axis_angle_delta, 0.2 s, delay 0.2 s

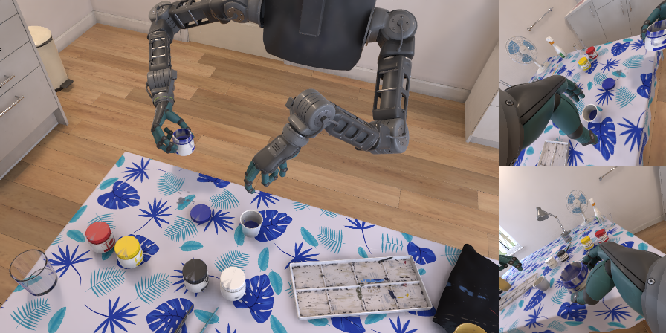R 499 -263 108, 29 85 -43, 95 -32 0, 52, tips 15 12 124, 25 79 125, 6 80 125, -10 43 56. L 593 28 162, 1 1 -100, -76 64 0, 80, tips 15 1 124, 24 -94 126, 6 -94 125, -10 -40 66. Base. Camera 1212 184 919, -64 -21 -74, -34 94 2

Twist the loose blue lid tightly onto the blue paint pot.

right position: -0.1 -0.2 -0.1; rotation: 0.95 -0.25 0.18 0.7; gripper: 3.7; thumb: 0.4 4.9 -1.7; index: -0.3 -2.6 -0.7; middle: -0.1 -2.6 -0.8; ring: 0.0 0.0 0.0
left position: 3.2 -9.3 -1.6; rotation: -0.48 0.14 -0.87 0.5; gripper: 8.0; thumb: 0.0 0.0 0.0; index: 0.0 0.1 0.0; middle: 0.1 0.0 0.0; ring: 0.0 0.0 0.0
base: 0.0 0.0 0.0
